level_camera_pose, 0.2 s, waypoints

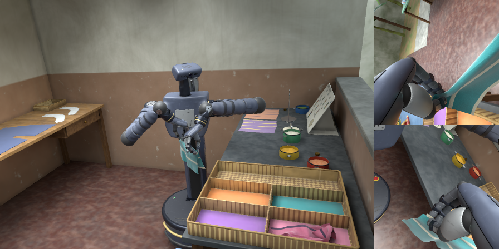R -84 638 1540, 1 100 0, 94 -1 35, 0, tips 17 36 123, 20 52 124, 5 46 125, -12 47 122, -28 90 109. L -20 636 1332, 13 91 -40, 94 1 35, 0, tips 16 -31 123, 20 -45 124, 5 -45 124, -12 -47 121, -28 -90 109. Base. Camera 1630, -3 34 94, 100 8 0
R479660635501600500594499535000t500500500i500500500m500500500r500500500l500500500 L495659583513591460594501535000t500500500i500500500m500500500r500500500l500500500 B500500500

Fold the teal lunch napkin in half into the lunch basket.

R479660635501600501594499535000t499508497i501497498m500496498 Lt501490497i500506497m500501499 B563500499
